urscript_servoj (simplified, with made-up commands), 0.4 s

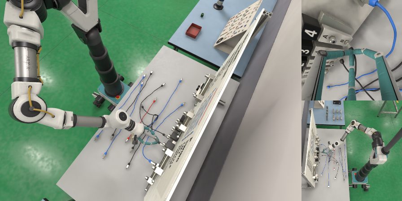R joints 62 52 -115 86 -20 -25 -66, 670 -247 89, 73 18 -66, -64 -15 -75, 0, tips 0 -1 196, 4 6 199, -6 3 200. Torso joints 527. Base. Camera 710 -396 1038, -22 33 -92, 81 59 2
servoj([1.0768, 0.9027, -2.0014, 1.5088, -0.3563, -0.4364, -1.1577])
rq_move(255)
set_thumb([0.000, -0.001, 0.196])
set_index([0.004, 0.006, 0.199])
set_middle([-0.006, 0.003, 0.200])
set_torso([0.527])
set_base([0.000, 0.000, 0.0000])

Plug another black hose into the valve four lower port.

servoj([1.0490, 0.9156, -1.9781, 1.5238, -0.3962, -0.4555, -1.1425])
rq_move(216)
set_thumb([0.000, 0.008, 0.192])
set_index([-0.021, -0.012, 0.187])
set_middle([0.021, -0.012, 0.187])
